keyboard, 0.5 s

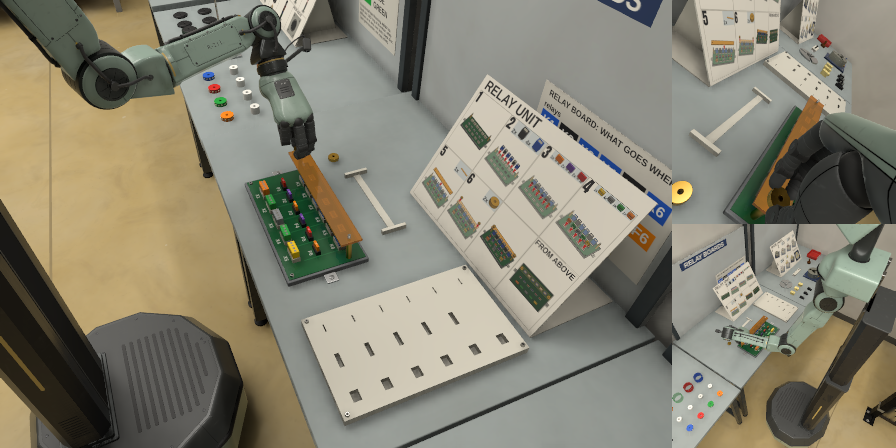R -87 694 948, 1 100 1, 43 0 -90, 16, tips 19 38 148, 31 73 150, 7 74 149, -13 52 67. Base. Camera 784, 0 71 71, 100 1 0

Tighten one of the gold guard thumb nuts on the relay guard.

> r1 s1 e13 x14
